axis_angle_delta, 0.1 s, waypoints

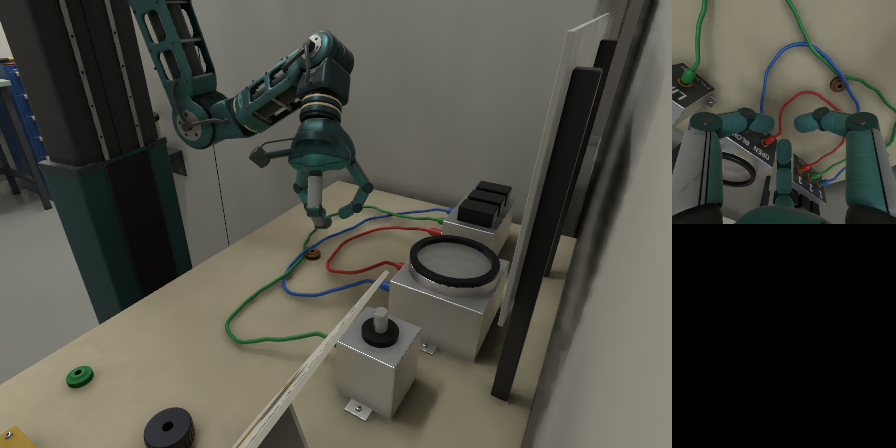R 433 -67 124, 11 -2 -99, -14 99 -4, 26, tips 0 -21 137, 19 11 137, -19 11 136. Base. Camera 669 -585 429, -35 80 -48, 92 40 -1

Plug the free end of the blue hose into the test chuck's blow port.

position: -1.1 0.2 0.3; rotation: 0.22 0.98 0.01 0.3; gripper: 2.6; thumb: 0.0 0.0 0.0; index: 0.0 0.0 0.0; middle: 0.0 0.0 0.0
base: 0.0 0.0 0.0
